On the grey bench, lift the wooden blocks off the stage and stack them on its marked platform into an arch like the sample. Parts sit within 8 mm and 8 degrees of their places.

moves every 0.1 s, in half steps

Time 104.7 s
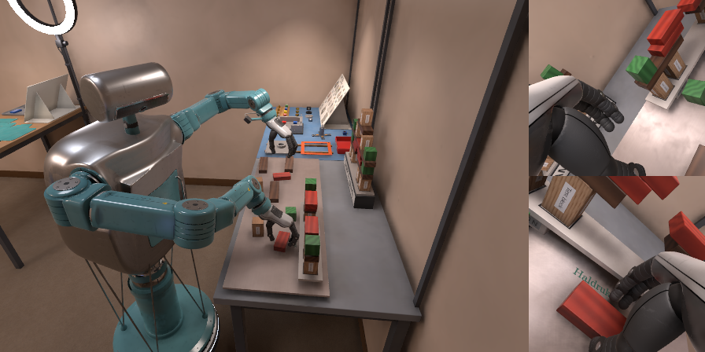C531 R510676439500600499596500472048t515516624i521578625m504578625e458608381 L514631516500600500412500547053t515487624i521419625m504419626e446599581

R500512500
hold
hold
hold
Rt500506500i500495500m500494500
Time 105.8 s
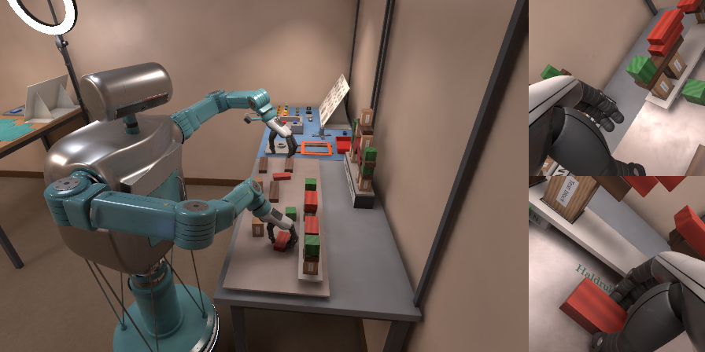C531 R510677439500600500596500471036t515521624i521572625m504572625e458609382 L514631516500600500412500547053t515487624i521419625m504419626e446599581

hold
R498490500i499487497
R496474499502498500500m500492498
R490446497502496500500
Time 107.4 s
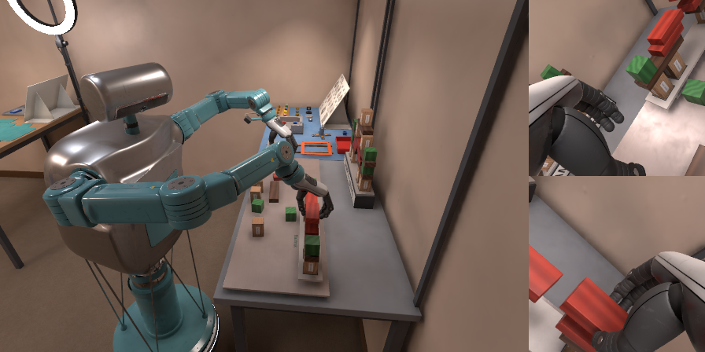C531 R533639428500600501599500488034t516522624i521571625m504571625e457591378 L514632516500600500412500547053t515487624i521419625m504419626e446599581

hold
hold
R500504500500498500500
R500508500
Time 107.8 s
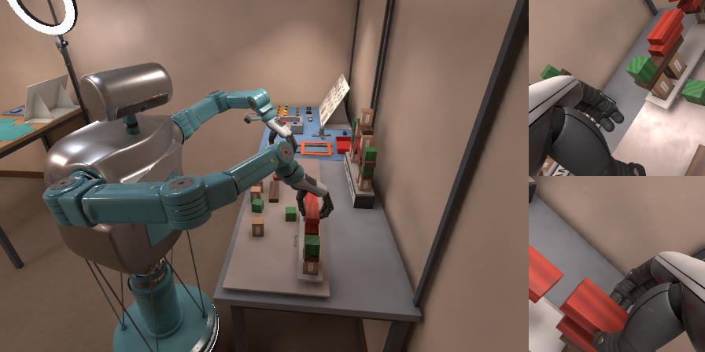C531 R533639428500600501599500488034t515522624i521571625m505571625e457591378 L514631516500600500412500547053t515487624i521419625m504419626e446599581

R500514500500498500500
R500520500
R500522500
R500518500
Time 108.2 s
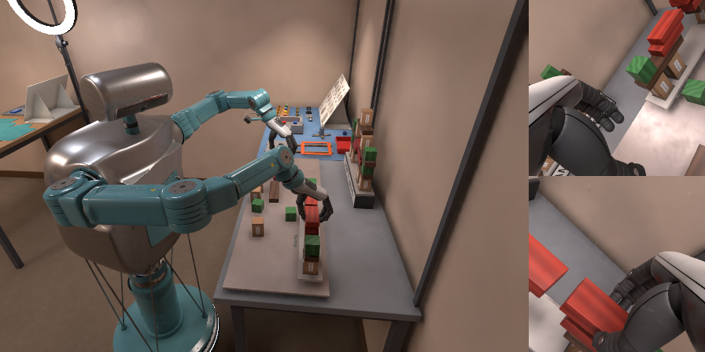C531 R533643428500600501599500489034t515522624i521571625m505571625e457593377 L514631516500600500412500547053t515487624i521419625m504419626e446599581

R500512500
R500508500
hold
hold
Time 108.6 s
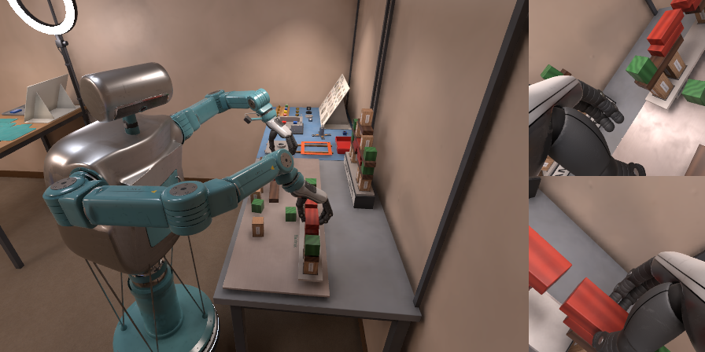C531 R533644428500600501599500489034t515522624i521571625m505571625e457594377 L514631516500600500412500547053t515487624i521419625m504419626e446599581

Rt501515497i500491498m500495498 L496508516500498500500
R500500500t500505499i500497499m500498499 L489516535500494500500
Rt500499500i500501500m500501500 L480528566500488500500
R500498500t500499500i500501500m500501500 L474540593500482500500e416540520
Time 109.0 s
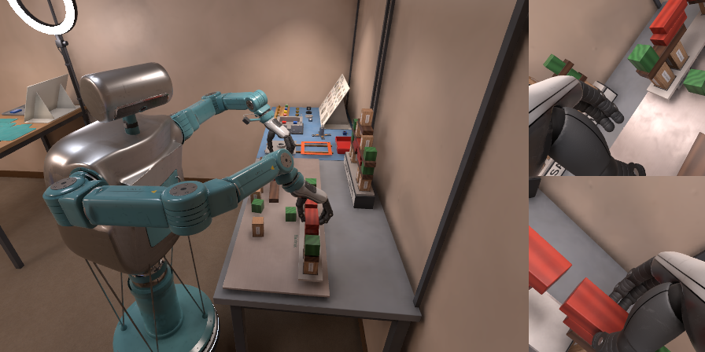C531 R533644428500600501599500489036t515521624i521572625m505572625e457594377 L513634521500600500410500544053t515487624i521419625m504419626e439602584

R500496500t500498500i500502500m500502500 L469548611500478500500e402548518
R498492500t500498500i500502500m500502500 L467550614500478500500e401544509
R496478497t500495500i500506500m500506500 L466552616502478500500e405540502
R492462489t500494500i500507500m500507500 L466552618502476500500
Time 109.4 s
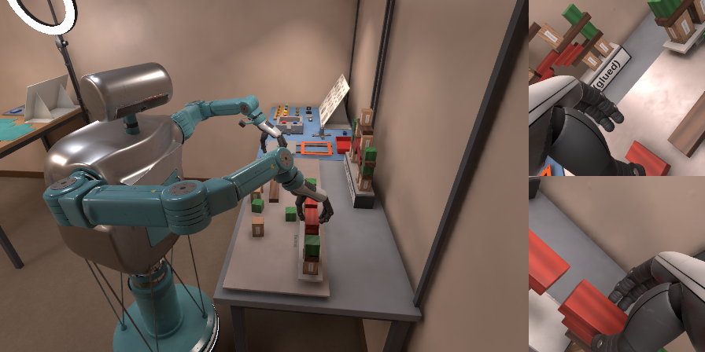C531 R533642428500600501599500489043t515518624i521575625m504575625e457593377 L505645547500600500404501528053t515487624i521419625m504419626e419611586

R471446463 L466552618500476500500
R447440433500498500500 L466552616500478500500e431524488
R429446408e447466393 L468544602502480500500e447520488
R419464397e434476387 L475538587502482500500e461516488
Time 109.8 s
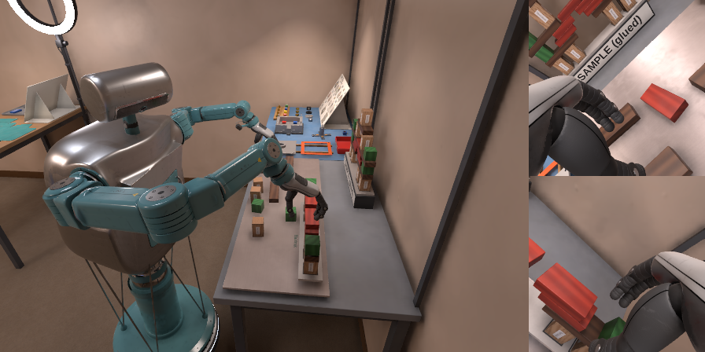C531 R523631416501600501599499490053t515513624i521581625m504581625e450586362 L498656571500600500401501512053t515487624i521419625m504419626e403616584

R415476392e422486389 L483526562502488500500
R412486390e411496394 L488516539500492500500
R412494390 L495508517
R412498390
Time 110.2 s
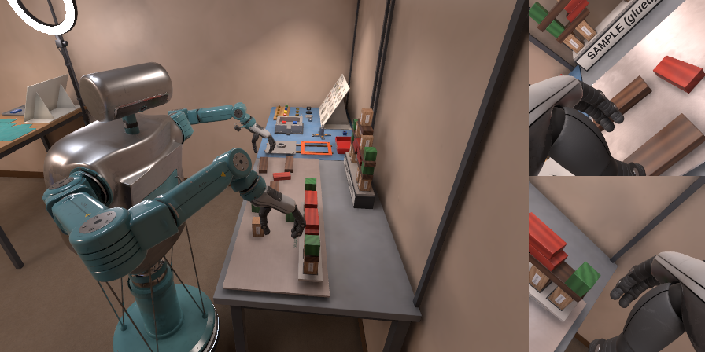C531 R505627393501600501599499490053t515513624i521581625m504581625e432585339 L496660581501600499400501505053t515487624i521419625m504419626e400618583

R412502390498498502500
R412506388
R412508388e371524444
R412510390e365522457
